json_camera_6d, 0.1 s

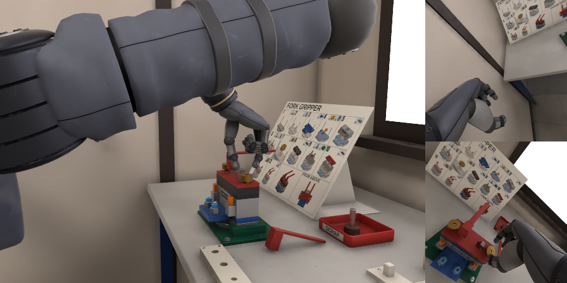R 70 44 745, 1 99 14, 94 -6 35, 16, tips 15 25 125, 15 68 125, 7 43 74, -10 41 66, -22 39 59. L -352 -9 1007, 1 99 15, -68 11 -73, 24, tips 15 -20 124, 15 -74 126, 6 -43 74, -10 -40 66, -22 -39 59. Base. Camera 308, 0 -99 -15
{"right": {"position": [0.070, 0.044, 0.745], "rotation": [-0.351, -0.133, 0.927, 0.936, -0.059, 0.346], "gripper": 0.016, "thumb": [0.015, 0.025, 0.125], "index": [0.015, 0.068, 0.125], "middle": [0.007, 0.043, 0.074], "ring": [-0.010, 0.041, 0.066], "little": [-0.022, 0.039, 0.059]}, "left": {"position": [-0.352, -0.009, 1.007], "rotation": [0.736, 0.094, -0.670, -0.677, 0.112, -0.728], "gripper": 0.024, "thumb": [0.015, -0.020, 0.124], "index": [0.015, -0.074, 0.126], "middle": [0.006, -0.043, 0.074], "ring": [-0.010, -0.040, 0.066], "little": [-0.022, -0.039, 0.059]}, "base": [0.000, 0.000, 0.000]}

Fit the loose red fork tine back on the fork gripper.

{"right": {"position": [0.076, 0.046, 0.737], "rotation": [-0.479, -0.124, 0.869, 0.878, -0.077, 0.473], "gripper": 0.016, "thumb": [0.015, 0.024, 0.125], "index": [0.015, 0.069, 0.125], "middle": [0.006, 0.043, 0.073], "ring": [-0.010, 0.041, 0.066], "little": [-0.021, 0.039, 0.060]}, "left": {"position": [-0.351, -0.010, 1.007], "rotation": [0.736, 0.095, -0.670, -0.677, 0.111, -0.728], "gripper": 0.024, "thumb": [0.015, -0.020, 0.124], "index": [0.015, -0.074, 0.126], "middle": [0.006, -0.043, 0.075], "ring": [-0.010, -0.040, 0.065], "little": [-0.021, -0.039, 0.059]}, "base": [0.000, 0.000, 0.000]}
